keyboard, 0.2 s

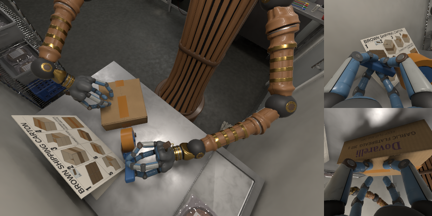R -233 694 379, 66 75 -4, 57 -47 67, 50, tips 0 -33 177, 34 -1 178, 0 36 179, -36 0 179. L -70 623 59, -98 0 -22, -18 -55 82, 20, tips 0 20 174, 22 11 175, 6 -20 174, -14 -12 172. Base. Camera 1700, 8 89 44, 100 -9 0

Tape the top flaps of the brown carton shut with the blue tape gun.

R> z20 index 1 1 1 L> d4 f44 s18 i11 j3 x16 thumb 1 0 1 middle -2 0 0 ring -2 0 2
